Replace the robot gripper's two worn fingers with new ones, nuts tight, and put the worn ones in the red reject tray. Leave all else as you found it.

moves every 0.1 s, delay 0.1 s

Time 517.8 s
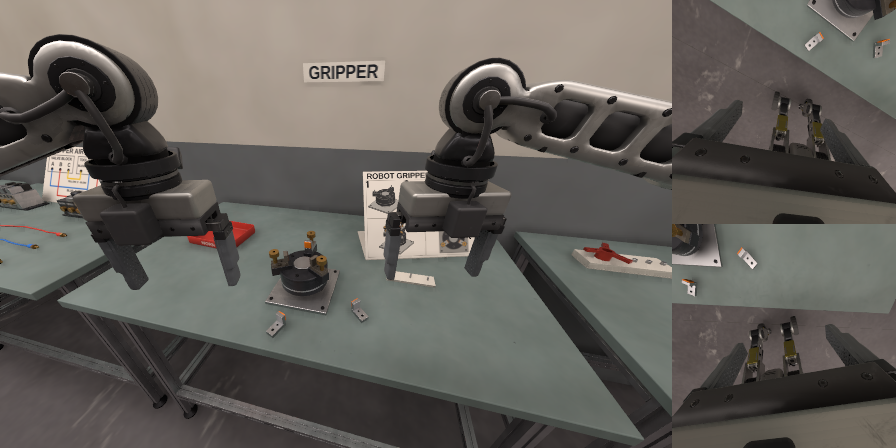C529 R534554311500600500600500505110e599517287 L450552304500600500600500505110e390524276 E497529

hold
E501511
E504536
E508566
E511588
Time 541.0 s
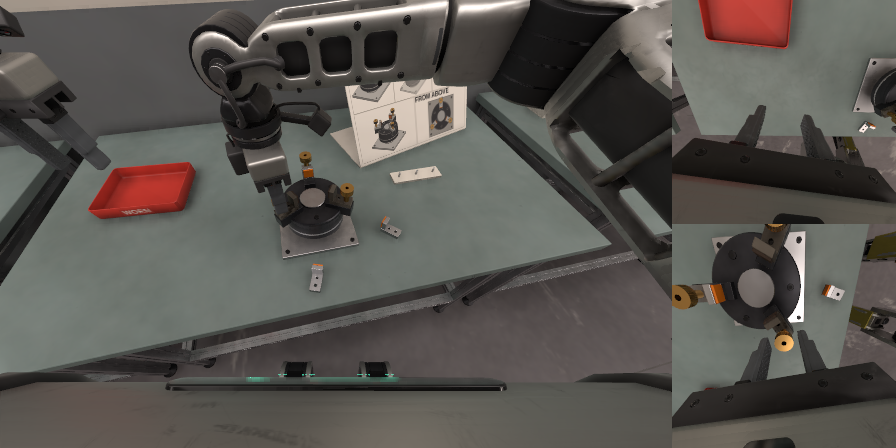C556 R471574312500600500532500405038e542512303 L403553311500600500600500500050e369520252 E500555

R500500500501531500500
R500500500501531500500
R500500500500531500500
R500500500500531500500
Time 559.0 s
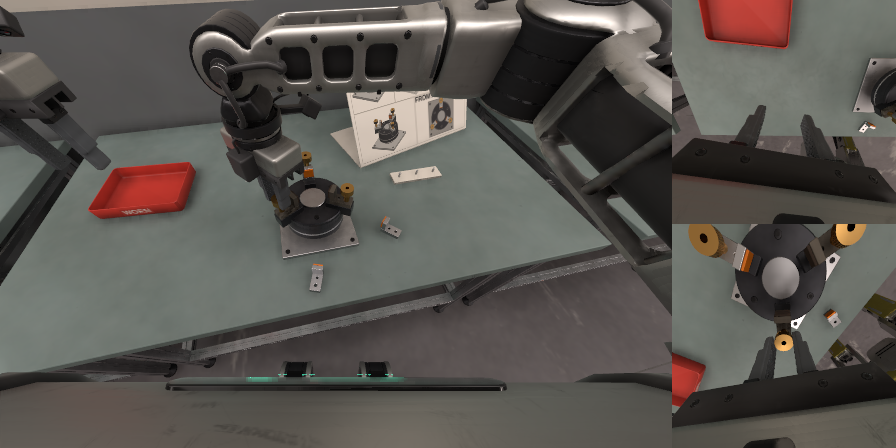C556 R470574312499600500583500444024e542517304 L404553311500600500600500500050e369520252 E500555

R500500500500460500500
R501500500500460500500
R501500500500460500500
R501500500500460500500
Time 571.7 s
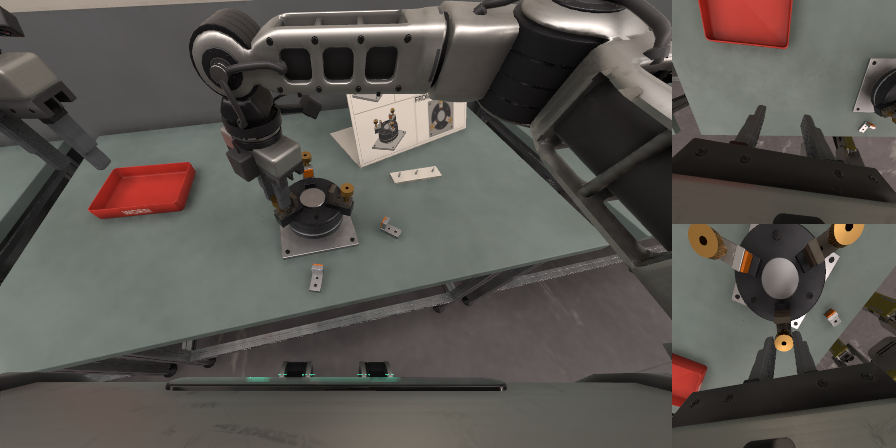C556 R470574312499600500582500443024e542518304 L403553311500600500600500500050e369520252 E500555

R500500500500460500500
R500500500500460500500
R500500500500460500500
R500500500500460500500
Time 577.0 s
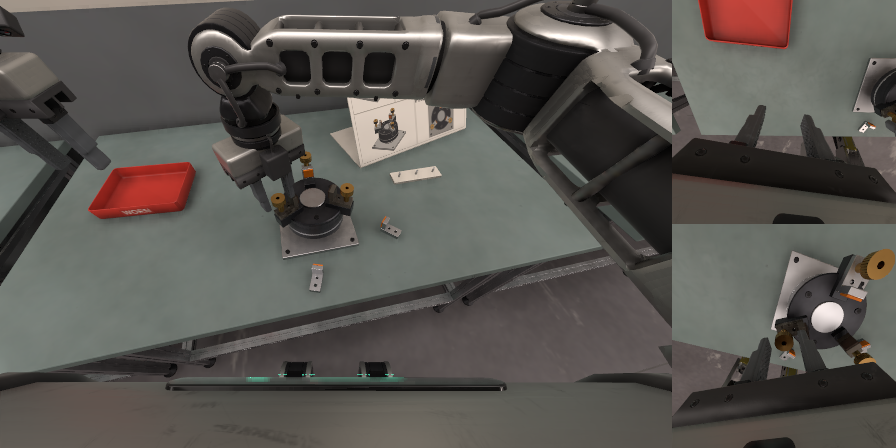C556 R470574312500600499578500563038e542520304 L403553311500600500600500500050e369520252 E500555

R500500500500531500500
R500500500500531500500
R500500500500531500500
R500500500500531500500
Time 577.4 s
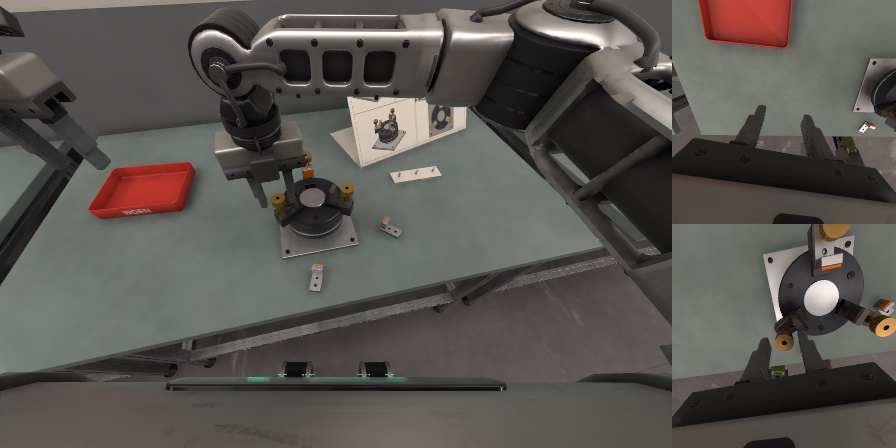C556 R470574312500600499598500521038e542519304 L403553311500600500600500500050e369520252 E500555

R501500500500531500500
R501500500500531500500
R500500500500531500500
R500500500500531500500
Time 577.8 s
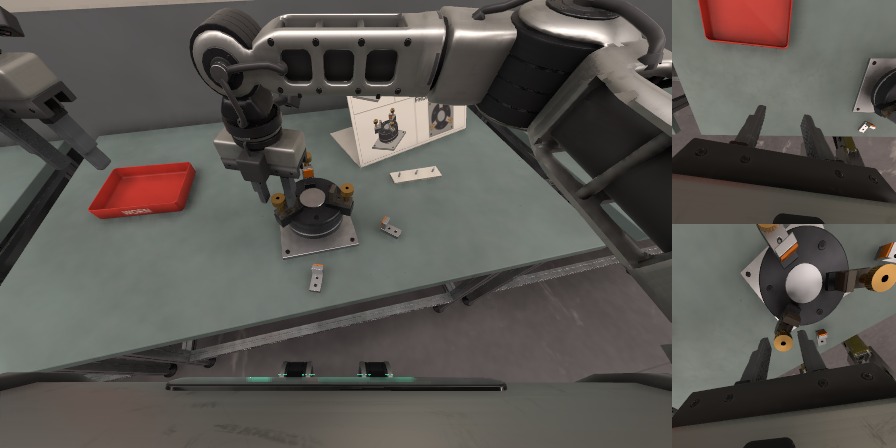C556 R471574312500600500597500475038e542519304 L403553311500600500600500500050e369520252 E500555

R500500500500531500500
R500500500500532500500
R499500500500532500500
R499500500500531500500
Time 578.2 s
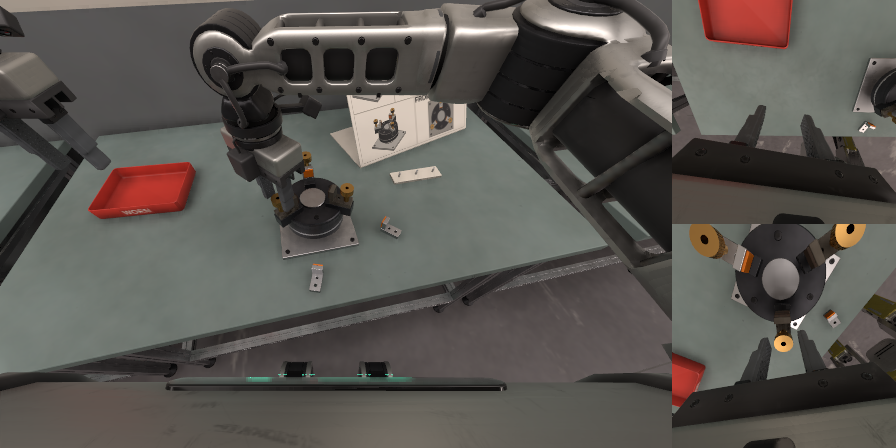C556 R471574312500600500575500434038e542518304 L403553311500600500600500500050e369520252 E500555

R500500500500531500500
R500500500500531500500
R500500500500531500500
R500500500500531500500
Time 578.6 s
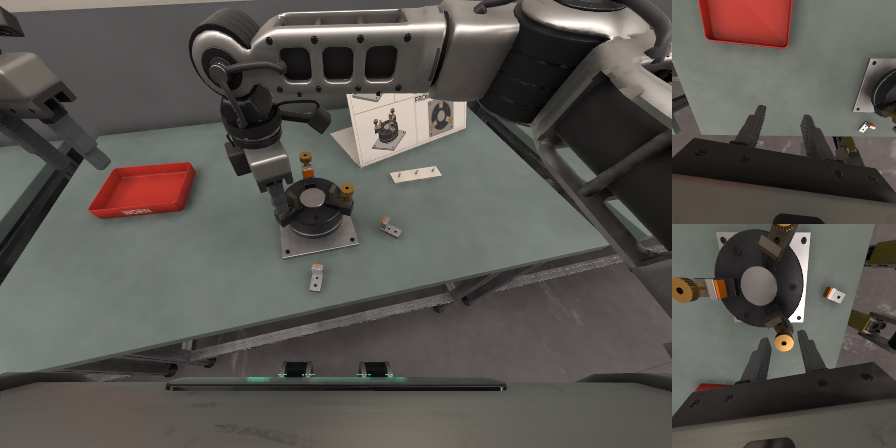C556 R470574312500600500537500407038e542517304 L403553311500600500600500500050e369520252 E500555

R500500500500531500500
R500500500500531500500
R500500500500531500500
R500500500500531500500
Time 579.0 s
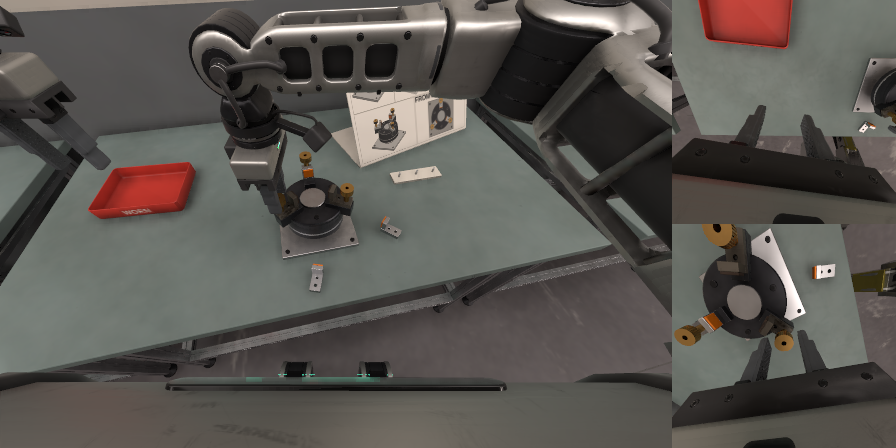C556 R470574312500600500492500400038e542517304 L403553311500600500600500500050e369520252 E500555

R500500500500531500500
R500500500500531500500
R500500500500524500500
R500500500500512500500
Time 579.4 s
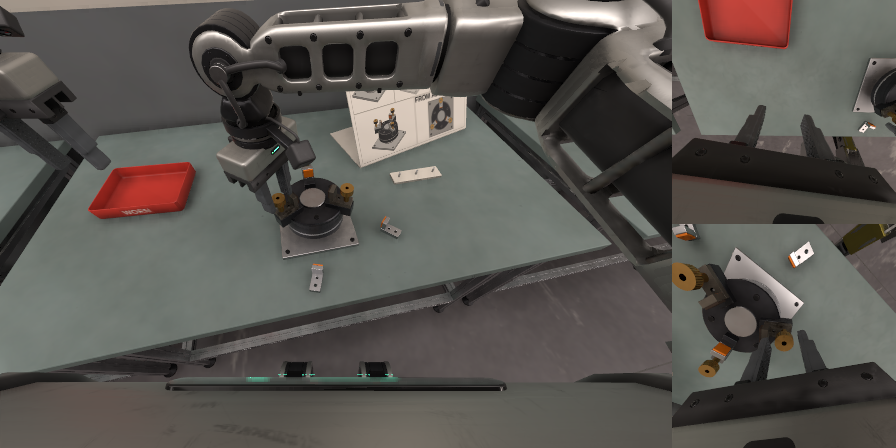C556 R470574312500600500449500414038e542516304 L403553311500600500600500500050e369520252 E500555

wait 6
R500500500500500500496
hold
hold
hold
hold
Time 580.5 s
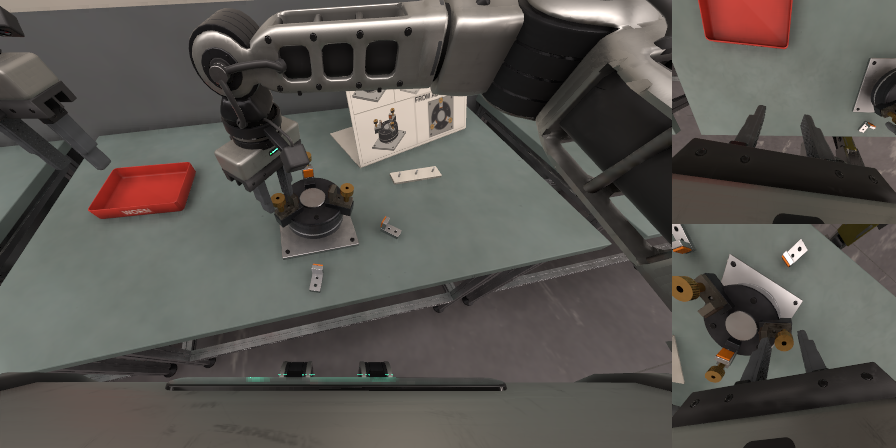C556 R470574312500600500444500417038e542516304 L403553311500600500600500500050e369520252 E500555

R500500500500500500496
R500500500500500500496
R500500500500500500496
R500500500500500500496
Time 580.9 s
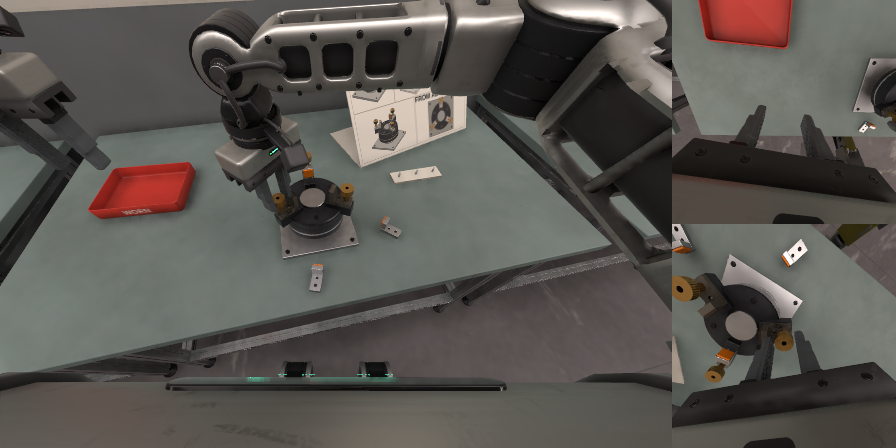C556 R470574312500600500444500417030e542516304 L403553311500600500600500500050e369520252 E500555

R500500500500500500496
R500500500500500500496
R500500500500500500496
hold
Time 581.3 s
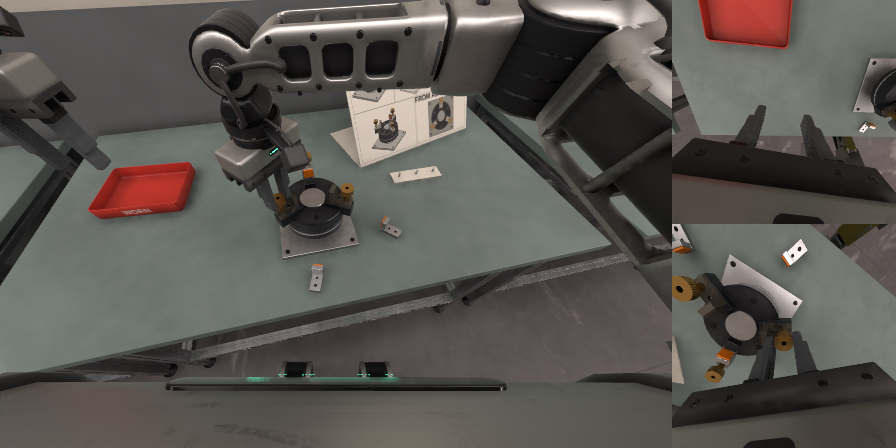C556 R470574312500600500444500417024e542516304 L403553311500600500600500500050e369520252 E500555

R500500500500500500496
hold
hold
hold
R500500500500500500505
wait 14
R500500500500493500500
R500500500500480500500
R500500500500472500500
R500500500500469500500
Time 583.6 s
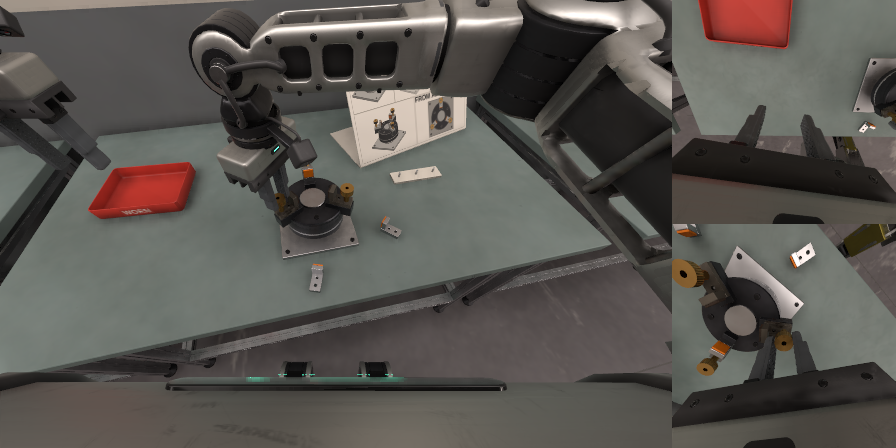C556 R470574312500600500461500408024e542516304 L403553311500600500600500500050e369520252 E500555

R500500500500469500500
R500500500500469500500
R500500500500469500500
R500500500500469500500
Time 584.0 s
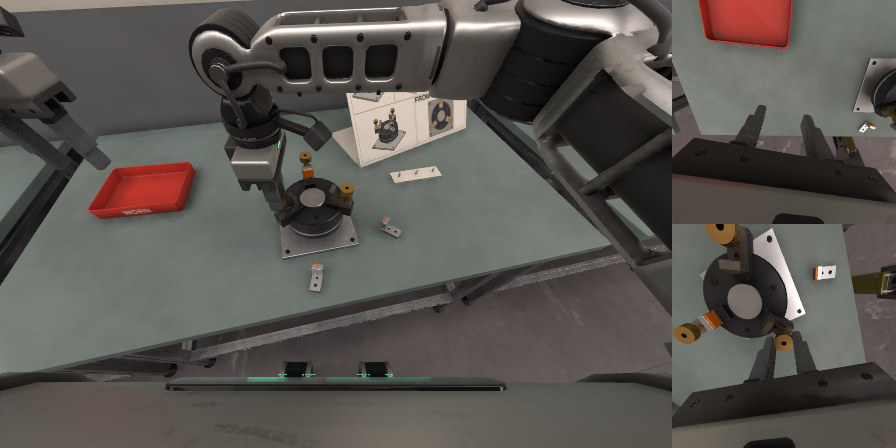C556 R470574312500600500506500400024e542517304 L403553311500600500600500500050e369520252 E500555

R500500500500469500500
R500500500500469500500
R500500500500468500500
R500500500500468500500
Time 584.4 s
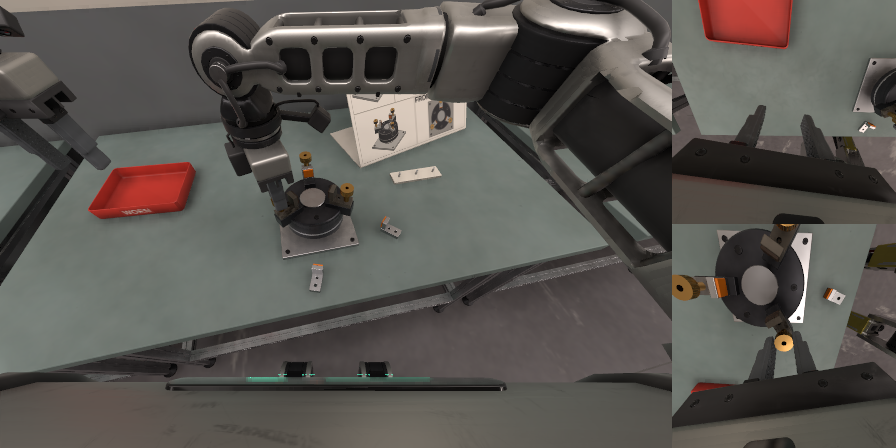C556 R470574312500600500555500416024e542518304 L403553311500600500600500500050e369520252 E500555

R500500500500476500500
R500500500500489500500
R500500500500497500500
hold
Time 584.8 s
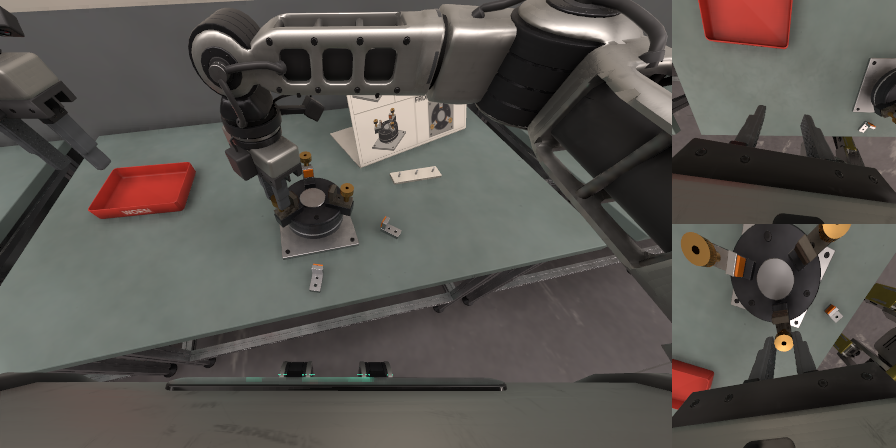C556 R470574312500600500572500430024e542518304 L403553311500600500600500500050e369520252 E500555

hold
hold
R500499500
hold
hold
R500500500
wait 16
R500500500500500500515
R500500500500500500514
hold
hold
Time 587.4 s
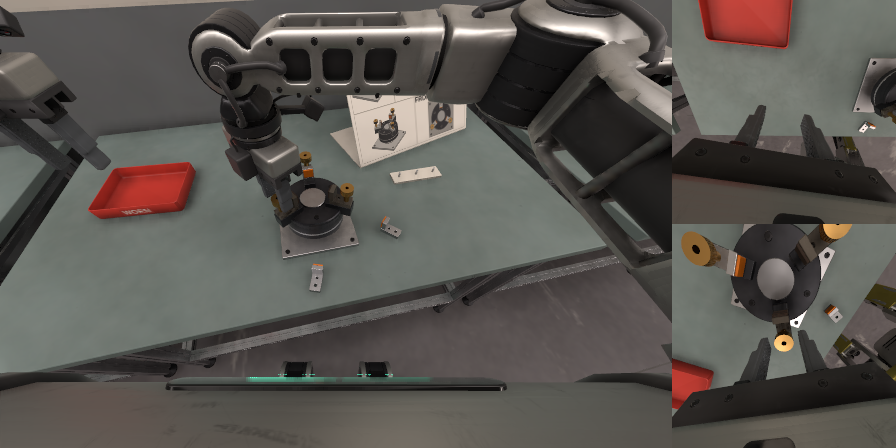C556 R470574312500600500572500431039e542518304 L403553311500600500600500500050e369520252 E500555

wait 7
R500500500500500500496
hold
hold
hold
hold
R500500500500500500496
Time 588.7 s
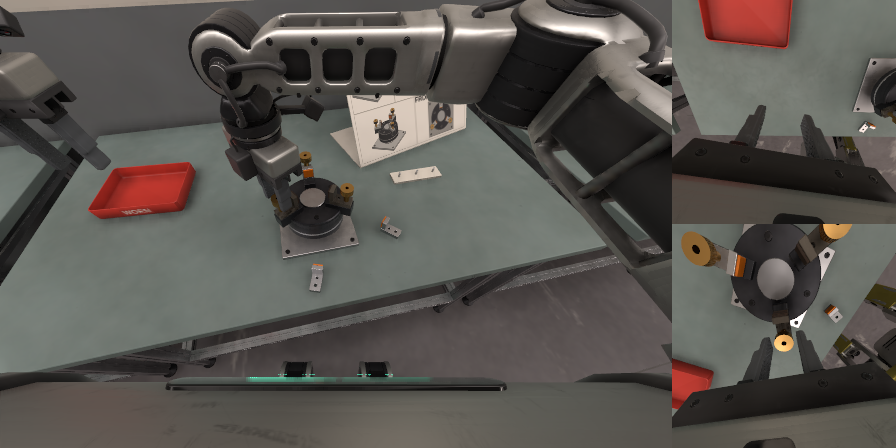C556 R470574312500600500572500431034e542518304 L403553311500600500600500500050e369520252 E500555

hold
R500500500500500500496
hold
R500500500500500500496
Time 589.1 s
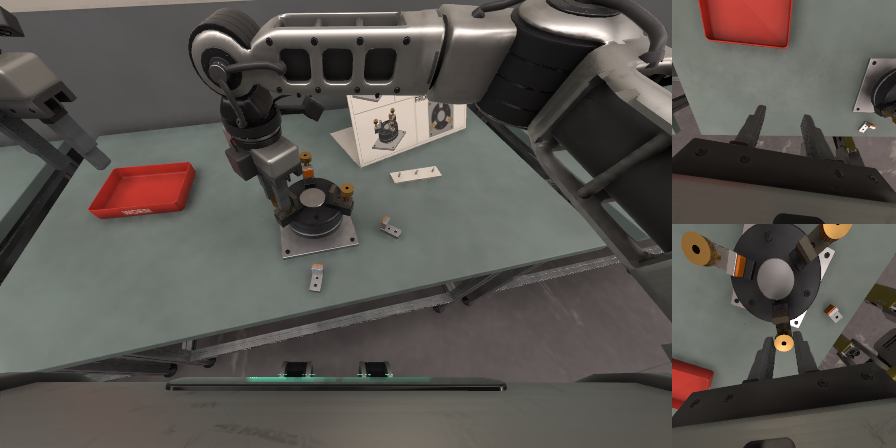C556 R470574312500600500572500431026e542518304 L403553311500600500600500500050e369520252 E500555

hold
R500500500500500500496
hold
R500500500500500500496
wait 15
R500500500500497500500
R500500500500491500500
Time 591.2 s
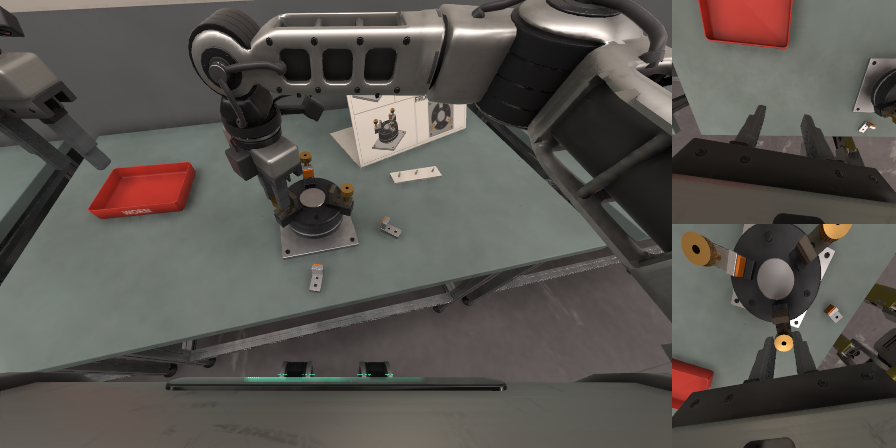C556 R470574312500600500572500431024e542518304 L403553311500600500600500500050e369520252 E500555

R500500500500486500500
R500500500500485500500
R500500500500485500500
R500500500500484500500
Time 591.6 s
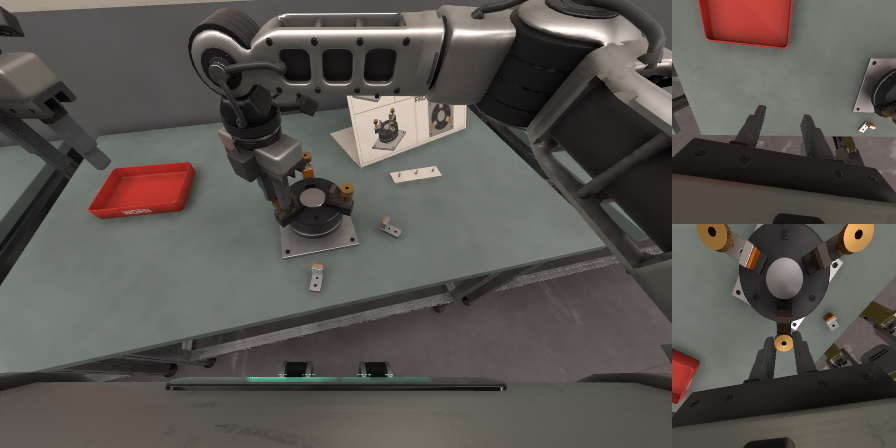C556 R470574312500600500584500446024e542519304 L403553311500600500600500500050e369520252 E500555

R500500500500484500500
R500500500500484500500
R500500500500485500500
R500500500500485500500
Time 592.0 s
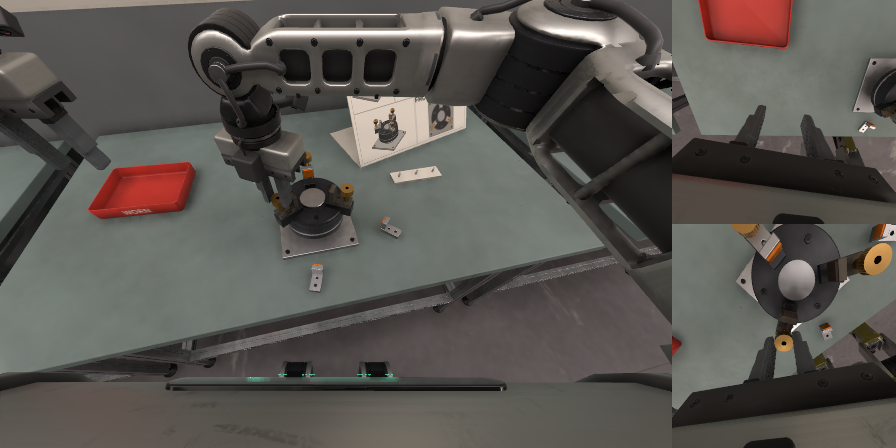C556 R470574312500600500595500468024e542519304 L403553311500600500600500500050e369520252 E500555

R500500500500484500500
R500500500500484500500
R500500500500485500500
R500500500500485500500
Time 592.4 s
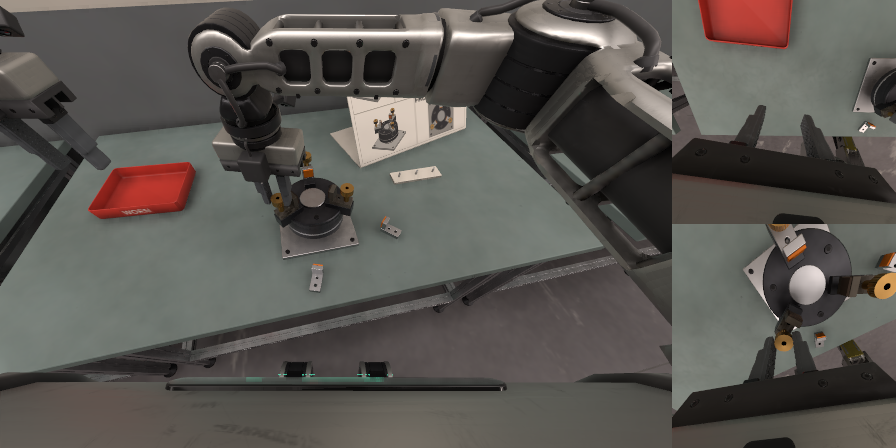C556 R470574312500600500600500490024e542519304 L403553311500600500600500500050e369520252 E500555

R500500500500485500500
R500500500500484500500
R500500500500484500500
R500500500500485500500
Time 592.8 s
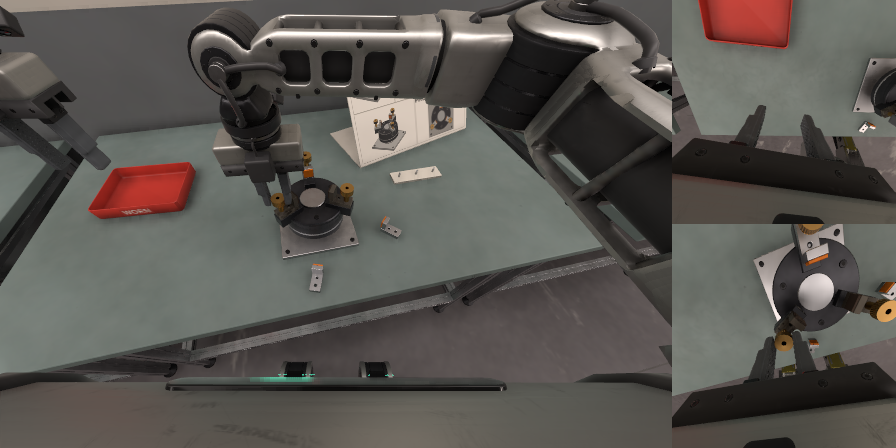C556 R471574312500600500599500514024e542519304 L403553311500600500600500500050e369520252 E500555

R500500500500488500500
hold
R500500500500498500500
hold
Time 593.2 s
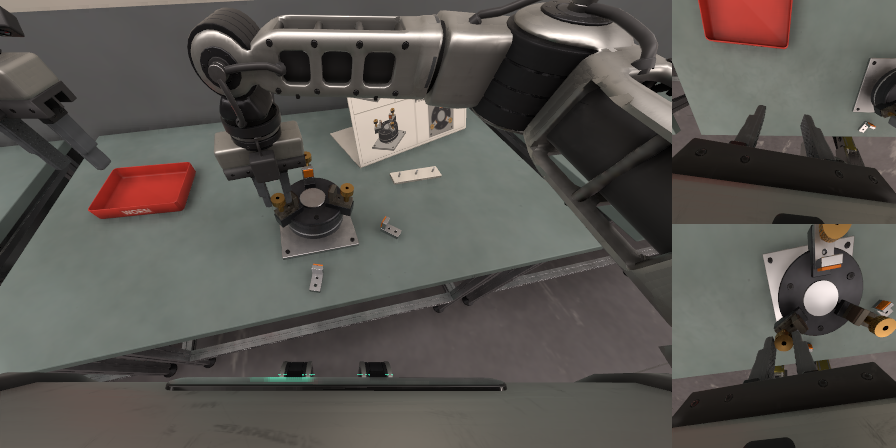C556 R471574312500600500596500527024e542520304 L403553311500600500600500500050e369520252 E500555

hold
R500500500500495500500
R500500500500482500500
R500500500500472501500
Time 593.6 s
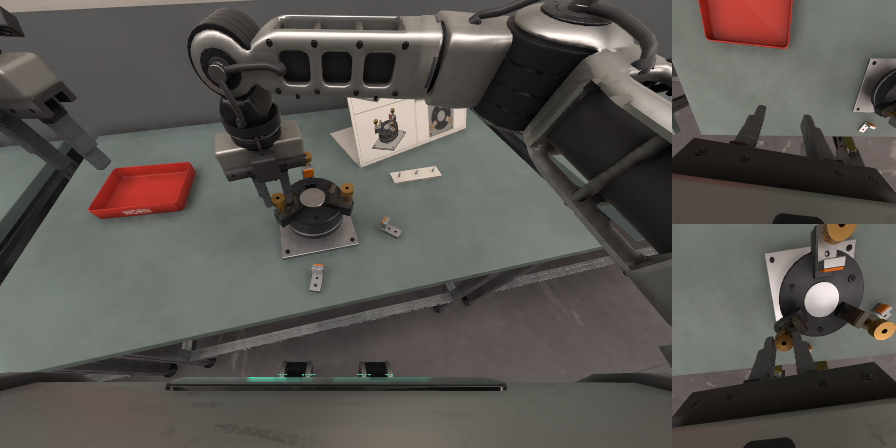C556 R471574312500600500592500539024e542520304 L403553311500600500600500500050e369520252 E500555

R500500500500469501500
R500500500500469500500
R500500500500469500500
R500500500500475500500
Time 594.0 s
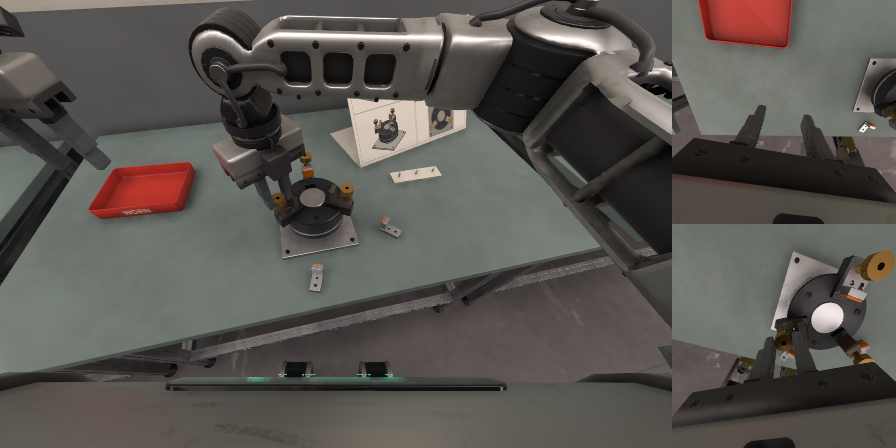C556 R470574312500600500569500572024e542520304 L403553311500600500600500500050e369520252 E500555

R500500500500487500500
hold
hold
R500500500500500500515
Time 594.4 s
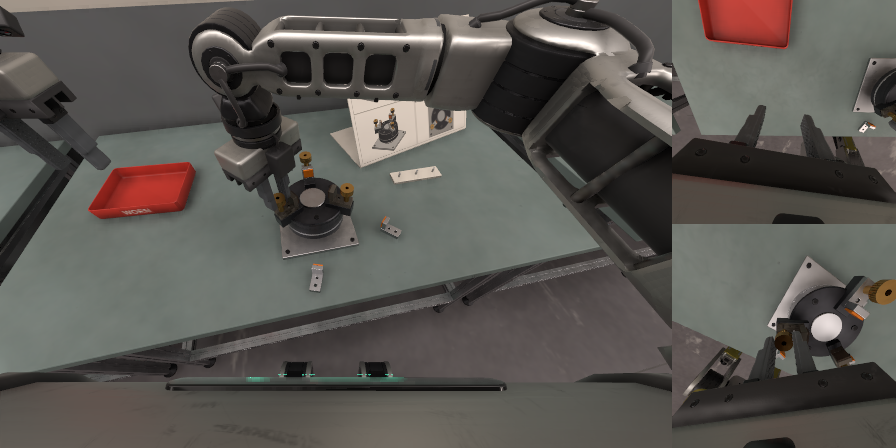C556 R470574312500600500556500583024e542520304 L403553311500600500600500500050e369520252 E500555

R500500500500500500514
hold
hold
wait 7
R500500500500506500500
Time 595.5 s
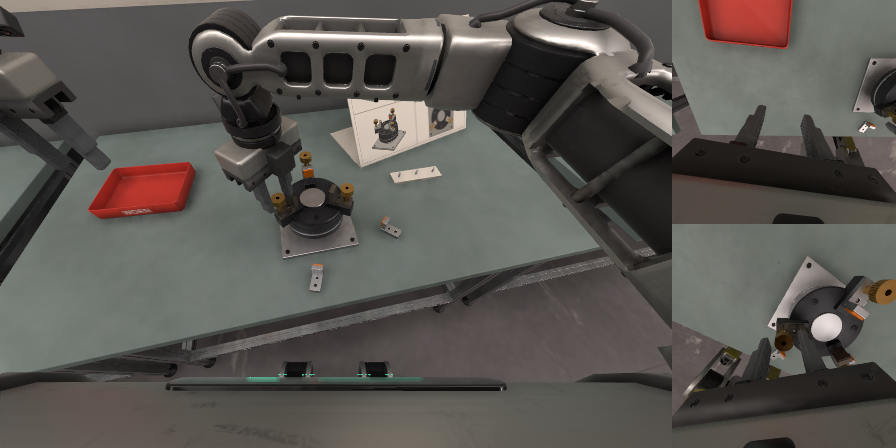C556 R470574312500600500556500583038e542520304 L403553311500600500600500500050e369520252 E500555

R500500500500518500500
R500500500500527500500
R500500500500531500500
R500500500500531500500
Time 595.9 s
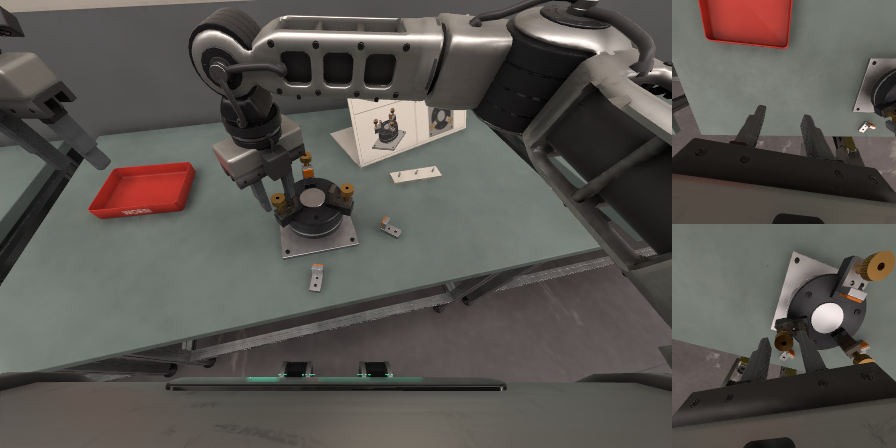C556 R470574312500600500577500564038e542520304 L403553311500600500600500500050e369520252 E500555

R500500500500531500500
R500500500500531500500
R500500500500531500500
R500500500500531500500
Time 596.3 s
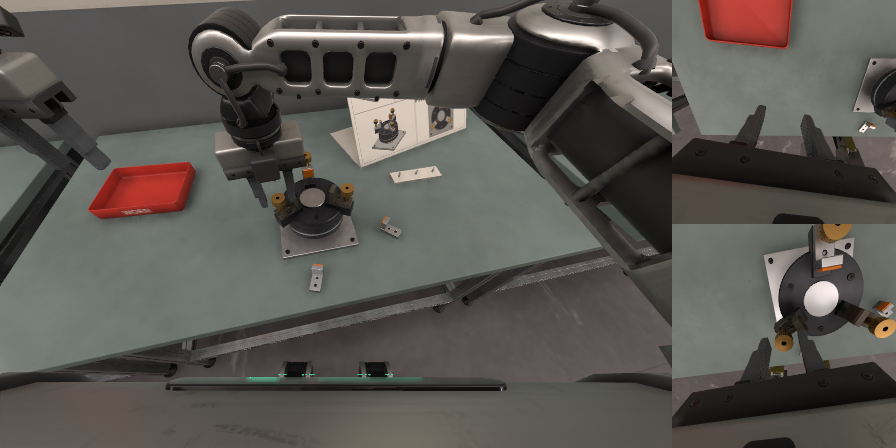C556 R470574312500600500597500522038e542520304 L403553311500600500600500500050e369520252 E500555

R500500500500531500500
R500500500500531500500
R500500500500531500500
R500500500500531500500
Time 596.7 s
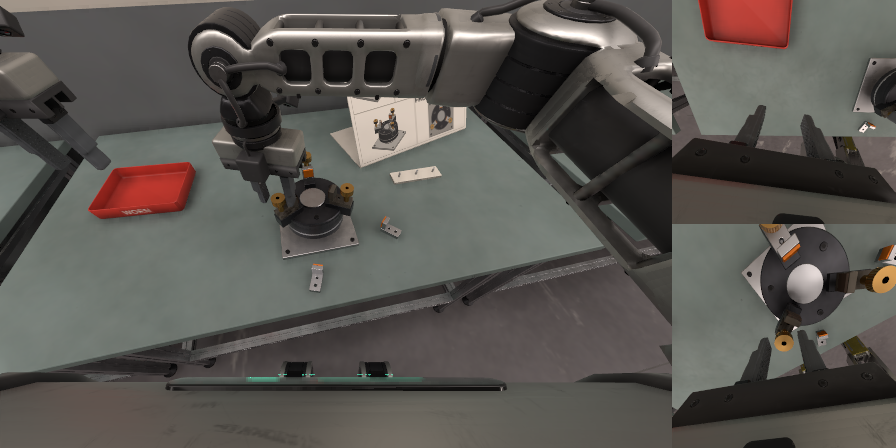C556 R470574312500600500597500476038e542519304 L403553311500600500600500500050e369520252 E500555

R500500500500531500500
R500500500500531500500
R500500500500531500500
R500500500500531500500
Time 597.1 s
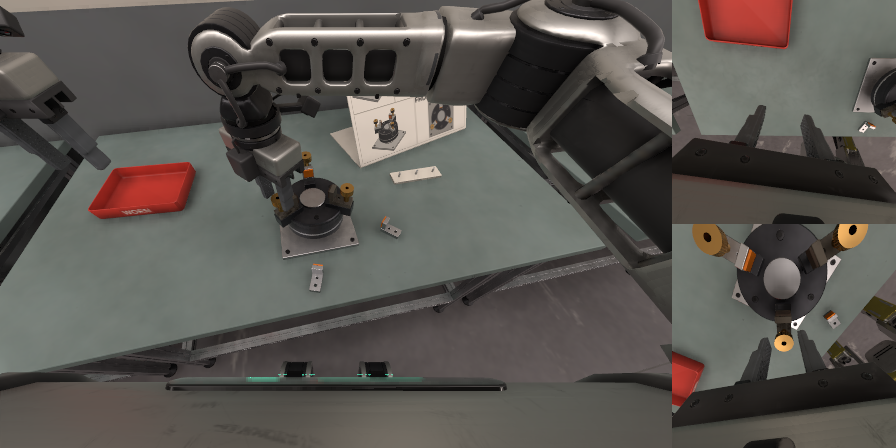C556 R470574312500600500576500435038e542519304 L403553311500600500600500500050e369520252 E500555

R500500500500531500500
R500500500500532500500
R500500500500532500500
R500500500500531500500
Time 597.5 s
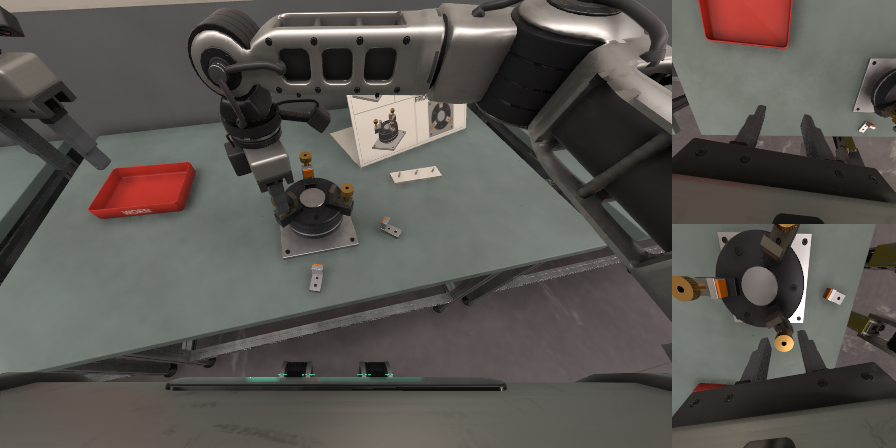C556 R471574312500600500538500408038e542518304 L403553311500600500600500500050e369520252 E500555

R500500500500531500500
R500500500500531500500
R500500500500531500500
R500500500500531500500
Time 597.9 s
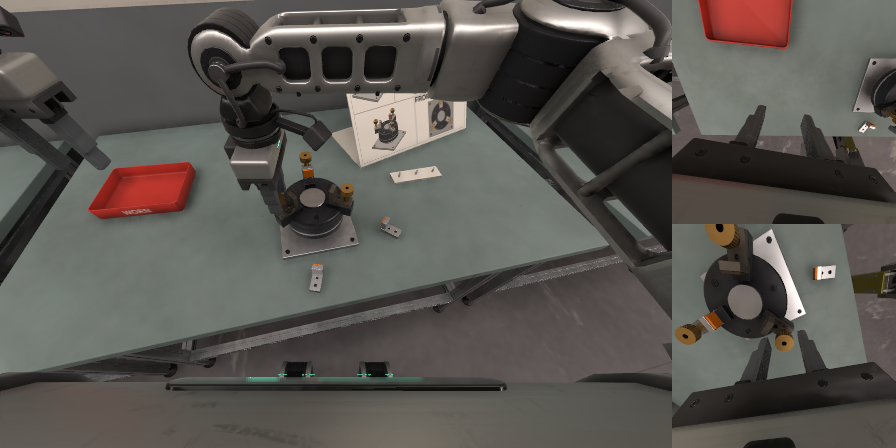C556 R470574312500600500487500401038e542517304 L403553311500600500600500500050e369520252 E500555

R500500500500531500500
R500500500500531500500
R500500500500525500500
R500500500500513500500
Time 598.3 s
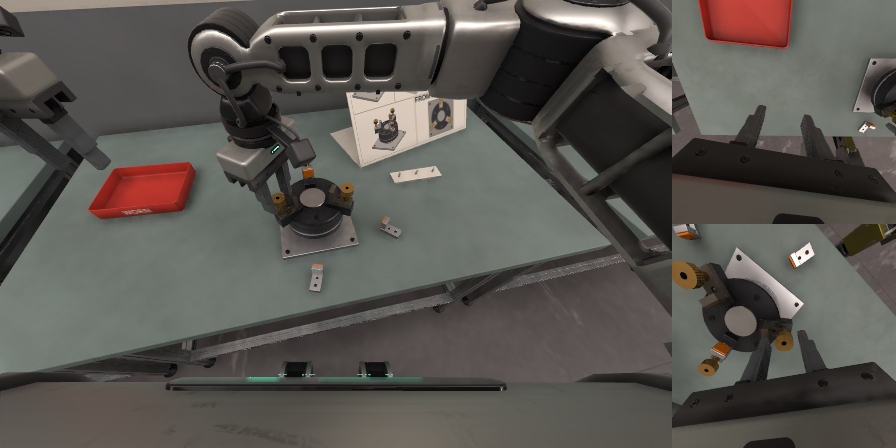C556 R470574312500600500450500414038e542517304 L403553311500600500600500500050e369520252 E500555

hold
hold
hold
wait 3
R500500500500500500496
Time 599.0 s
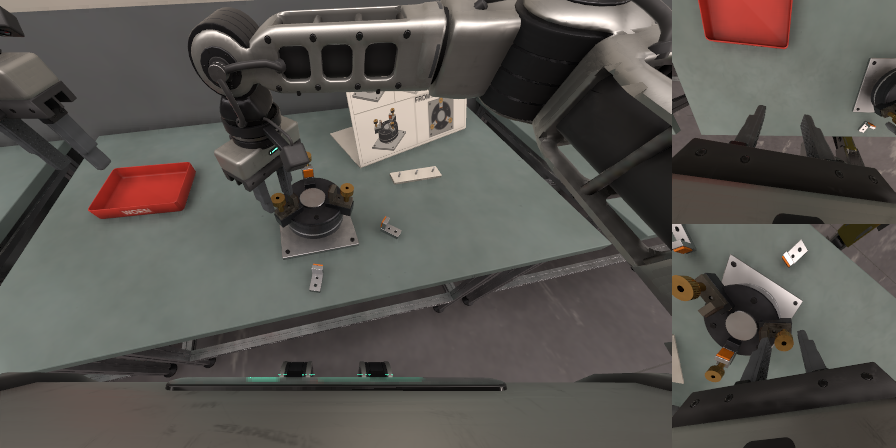C556 R470574312500600500444500417038e542517304 L403553311500600500600500500050e369520252 E500555

hold
R500500500500500500496
hold
R500500500500500500496
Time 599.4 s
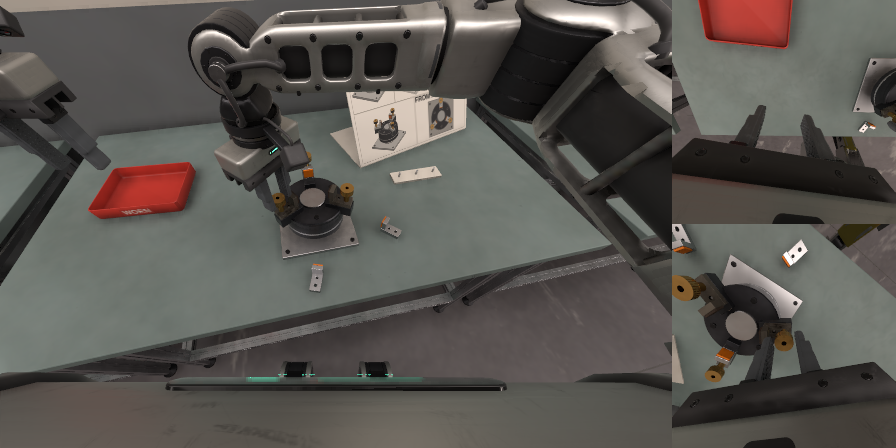C556 R470574312500600500444500417030e542517304 L403553311500600500600500500050e369520252 E500555

hold
R500500500500500500496
hold
R500500500500500500496
hold
R500500500500500500496
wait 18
R500500500500492500500
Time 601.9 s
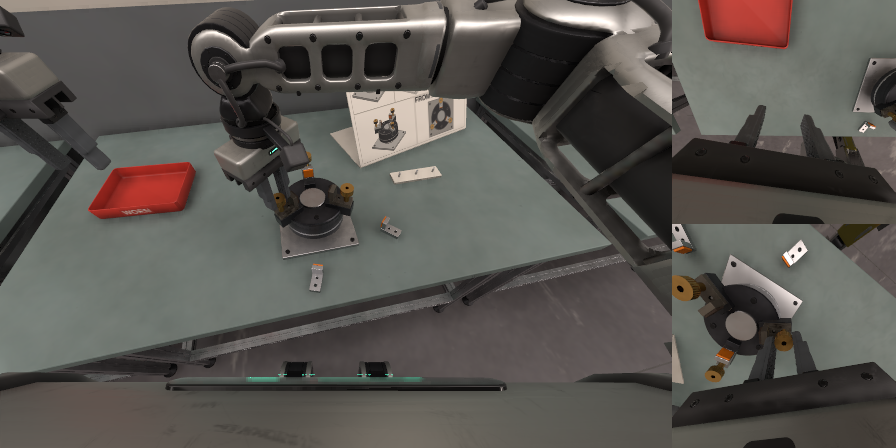C556 R470574312500600500444500417024e542517304 L403553311500600500600500500050e369520252 E500555

R500500500500477500500
R500500500500465500500
R500500500500460500500
R500500500500460500500
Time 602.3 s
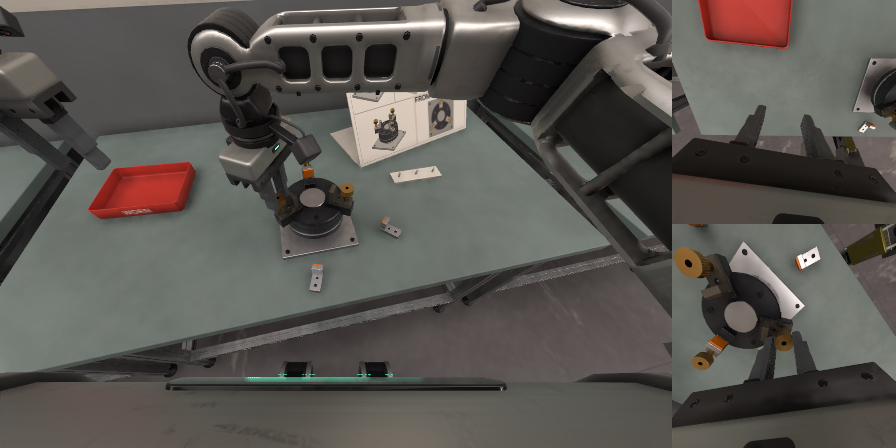C556 R470574312500600500471500404024e542517304 L403553311500600500600500500050e369520252 E500555

R500500500500460500500
R500500500500460500500
R500500500500460500500
R500500500500460500500
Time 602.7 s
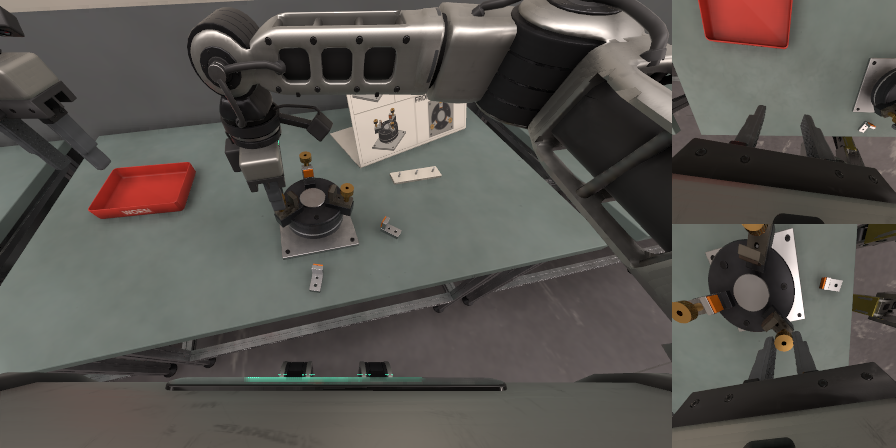C556 R470574312500600500530500405024e542518304 L403553311500600500600500500050e369520252 E500555

R500500500500460500500
R500500500500459500500
R500500500500459500500
R500500500500460500500
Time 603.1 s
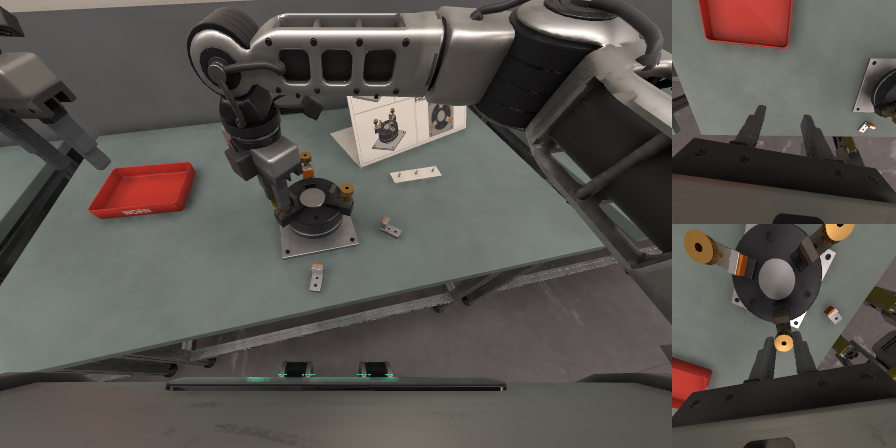C556 R470574312500600500579500438024e542519304 L403553311500600500600500500050e369520252 E500555

R500500500500460500500
R500500500500460500500
R500500500500460500500
R500500500500460500500
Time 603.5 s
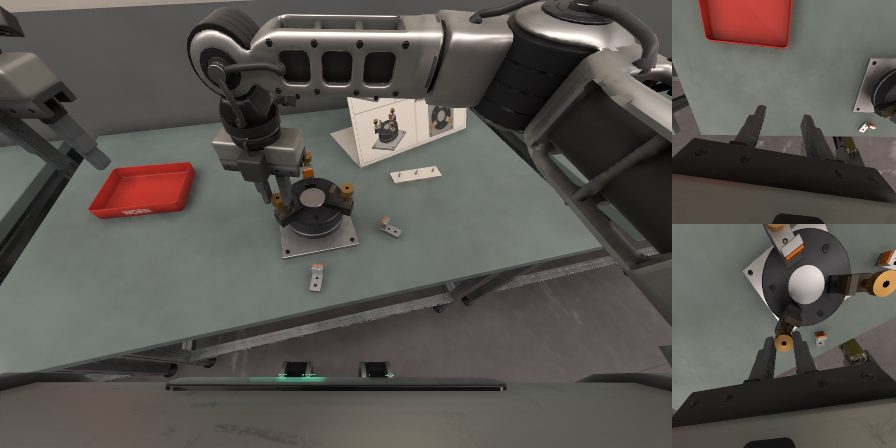C556 R470574312500600500600500493024e542520304 L403553311500600500600500500050e369520252 E500555

R500500500500460500500
R500500500500460500500
R500500500500460500500
R500500500500459500500
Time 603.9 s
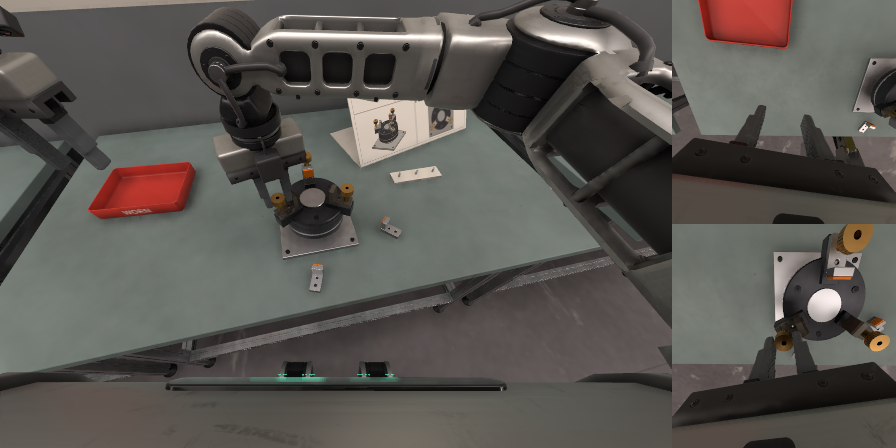C556 R471574312500600500587500550024e542520304 L403553311500600500600500500050e369520252 E500555

R500500500500467500500
R500500500500483500500
hold
hold
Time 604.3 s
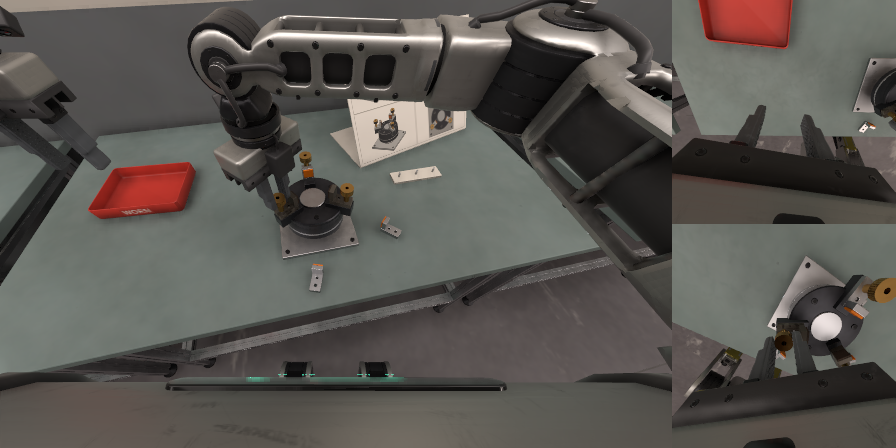C556 R470574312500600500556500583024e542521304 L403553311500600500600500500050e369520252 E500555

hold
hold
R500499500
hold
hold
R500498500
R500500500
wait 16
R500500500500500500515
R500500500500500500514
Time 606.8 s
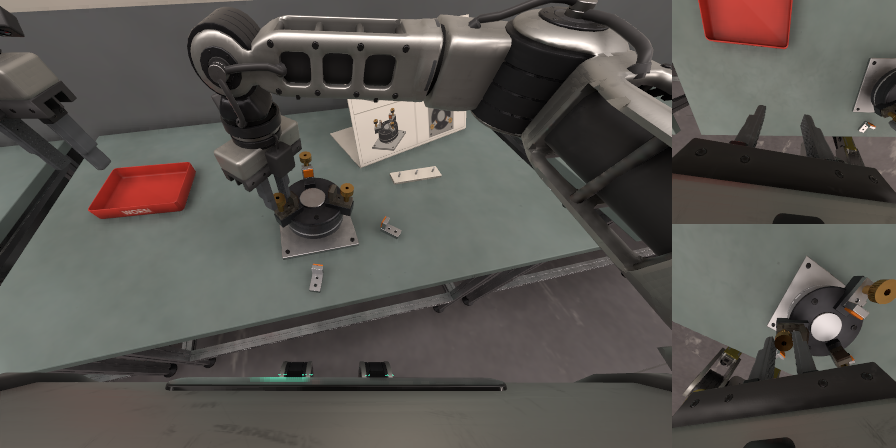C556 R470574312500600500556500583030e542521304 L403553311500600500600500500050e369520252 E500555

hold
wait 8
R500500500500507500500
R500500500500519500500
R500500500500528500500
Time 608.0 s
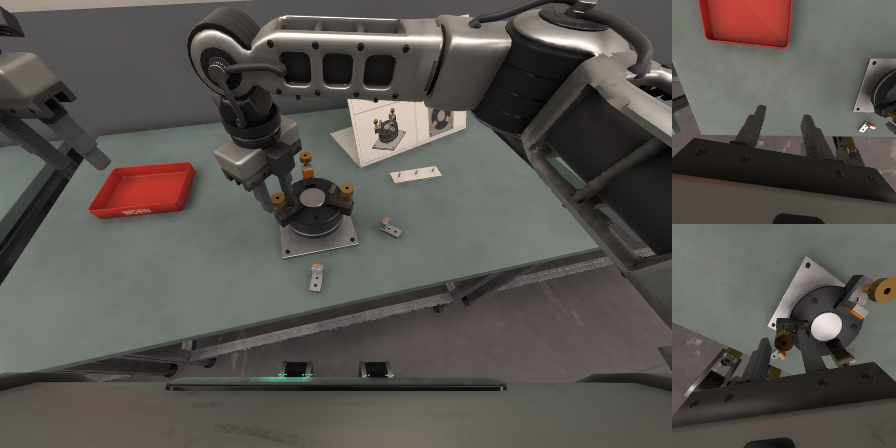C556 R470574312500600500559500581038e542521304 L403553311500600500600500500050e369520252 E500555

R500500500500531500500
R500500500500531500500
R500500500500531500500
R500500500500531500500
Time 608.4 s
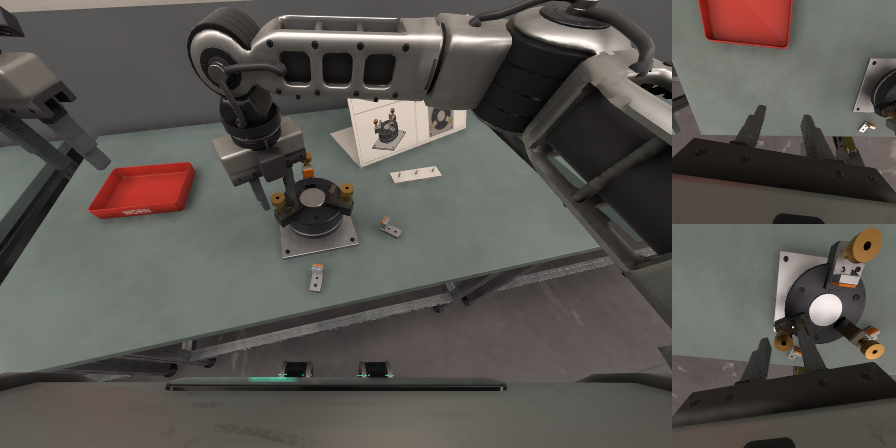C556 R471574312500600500588500548038e542520304 L403553311500600500600500500050e369520252 E500555

R500500500500531500500
R500500500500531500500
R500500500500531500500
R499500500500531500500
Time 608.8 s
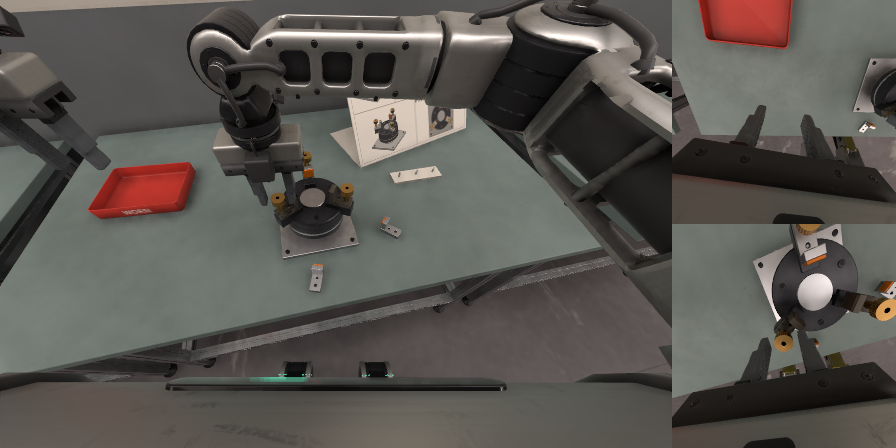C556 R471574312500600500600500504038e542520304 L403553311500600500600500500050e369520252 E500555

R499500500500531500500
R500500499500531500500
R501500499500531500500
R501500500500532500500
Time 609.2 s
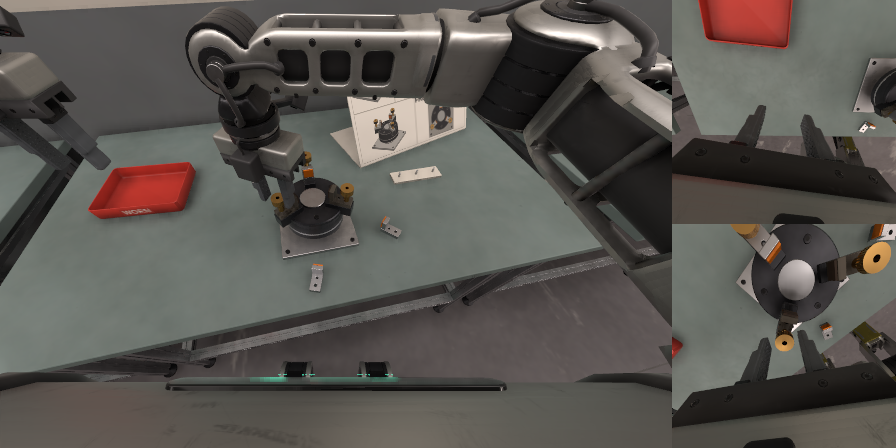C556 R470574312500600500591500459038e542519304 L403553311500600500600500500050e369520252 E500555

R500500501500532500500
R500500501500531500500
R500500500500531500500
R500500500500531500500
